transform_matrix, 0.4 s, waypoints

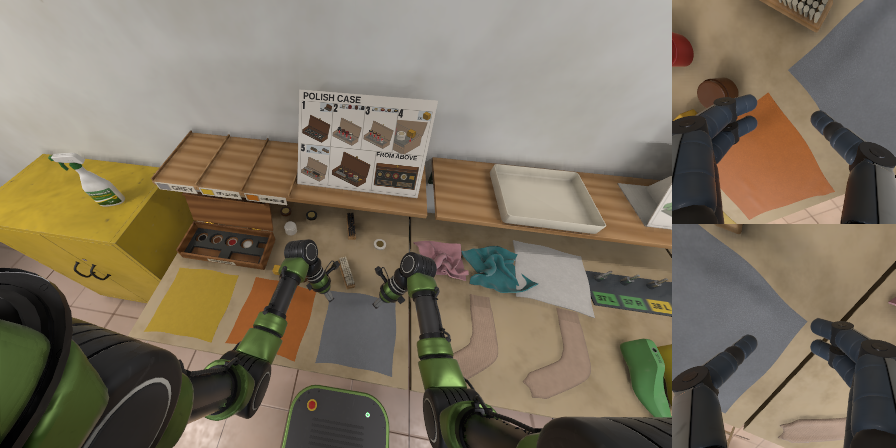R 478 -119 914, 21 0 -98, 69 -71 15, 52, tips 0 -35 145, 12 34 147, -12 34 147. L 477 113 915, 21 0 -98, -69 -71 -15, 52, tips 0 36 146, 12 -34 146, -12 -34 146. Base. Camera 107 4 1811, 59 9 -80, 14 -99 0
right matrix: 0.689 0.694 0.211 0.478 0.709 -0.705 0.004 -0.119 0.152 0.147 -0.977 0.914; gripper: 0.052; thumb: 0.000 -0.035 0.145; index: 0.012 0.034 0.147; middle: -0.012 0.034 0.147
left matrix: 0.691 -0.692 0.210 0.477 -0.708 -0.706 0.003 0.113 0.146 -0.151 -0.978 0.915; gripper: 0.052; thumb: 0.000 0.036 0.146; index: 0.012 -0.034 0.146; middle: -0.012 -0.034 0.146
base: 0.000 0.000 0.000

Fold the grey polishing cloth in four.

right matrix: 0.689 0.694 0.211 0.478 0.710 -0.704 0.000 -0.117 0.149 0.150 -0.977 0.914; gripper: 0.053; thumb: 0.000 -0.035 0.146
left matrix: 0.691 -0.692 0.210 0.477 -0.707 -0.707 -0.002 0.115 0.149 -0.147 -0.978 0.915; gripper: 0.053; thumb: 0.000 0.036 0.145; index: 0.012 -0.035 0.147; middle: -0.012 -0.034 0.147
base: -0.003 -0.034 -0.013
